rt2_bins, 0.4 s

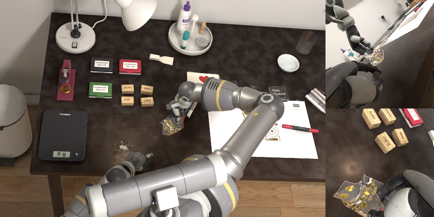R 488 -470 817, -40 18 -90, 82 -36 -44, 12, tips 13 28 104, 18 52 105, 3 53 105, -11 52 102, -23 53 92. L 457 -255 773, 6 -37 -93, -16 91 -38, 0, tips 27 -65 80, 25 -92 102, 5 -33 54, -8 -32 50, -18 -32 46. Camera -20 426 2360, 31 -48 -82, -72 -68 12

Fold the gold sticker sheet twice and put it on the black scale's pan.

0 128 128 128 128 128 128 231 128 130 128 128 126 128 128 125 128 128 126 128 128 126 128 128 128 128 128 128 128 255 128 128 128 128 128 128 128 128 128 128 128 128 128 128 128
